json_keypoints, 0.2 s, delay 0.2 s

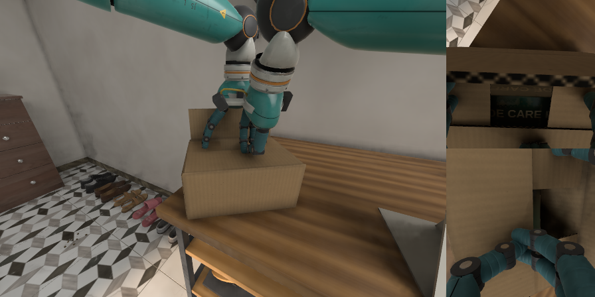R 519 -2 128, 41 12 -91, 87 25 42, 0, tips 0 -1 142, 12 -1 144, -12 0 144. L 578 35 122, 7 2 -100, 27 -96 0, 126, tips 0 79 143, 12 -78 144, -12 -78 145. Base. Head 8 24. Camera 199 13 267, 91 13 -41, 14 -99 0
{"right": {"points": [470.0, -16.1, 237.1, 510.1, -4.3, 124.2, 527.6, 0.7, 132.7], "thumb": [0.0, -1.3, 142.1], "index": [11.5, -1.3, 143.6], "middle": [-11.5, -0.1, 143.9]}, "left": {"points": [570.3, 33.5, 241.7, 598.0, -34.9, 122.2, 558.9, 105.9, 121.8], "thumb": [0.0, 78.8, 143.0], "index": [11.5, -78.0, 144.4], "middle": [-11.5, -77.7, 144.6]}, "base": [0.0, 0.0, 0.000], "head": [0.139, 0.418]}

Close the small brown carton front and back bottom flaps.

{"right": {"points": [469.7, -15.8, 231.5, 509.6, -4.1, 118.5, 527.0, 0.8, 126.9], "thumb": [0.0, 18.1, 129.1], "index": [11.5, -16.4, 134.9], "middle": [-11.5, -14.8, 135.4]}, "left": {"points": [571.0, 39.7, 287.2, 600.0, -32.5, 170.2, 560.9, 108.2, 164.9], "thumb": [0.0, 77.0, 144.7], "index": [11.5, -77.9, 144.4], "middle": [-11.5, -76.7, 144.7]}, "base": [-0.1, 0.1, 0.000]}
